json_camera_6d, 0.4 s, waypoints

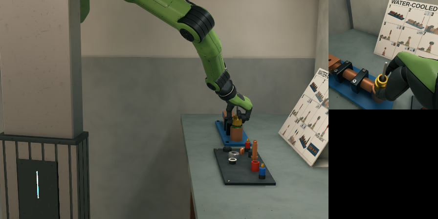R 270 40 2024, -8 80 59, 99 -2 15, 18, tips 14 23 125, 15 69 125, 7 43 73, -10 40 65. Base. Camera 560, 1 -98 -22
{"arm": {"position": [0.270, 0.040, 2.024], "rotation": [-0.132, -0.594, 0.793, 0.988, -0.017, 0.151], "gripper": 0.018, "thumb": [0.014, 0.023, 0.125], "index": [0.015, 0.069, 0.125], "middle": [0.007, 0.043, 0.073], "ring": [-0.010, 0.040, 0.065]}, "base": [0.000, 0.000, 0.000]}

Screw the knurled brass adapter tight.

{"arm": {"position": [0.270, 0.039, 2.023], "rotation": [0.583, -0.561, 0.588, 0.767, 0.141, -0.626], "gripper": 0.003, "thumb": [0.017, 0.040, 0.120], "index": [0.017, 0.056, 0.122], "middle": [0.007, 0.043, 0.069], "ring": [-0.010, 0.040, 0.061]}, "base": [0.000, 0.000, 0.000]}
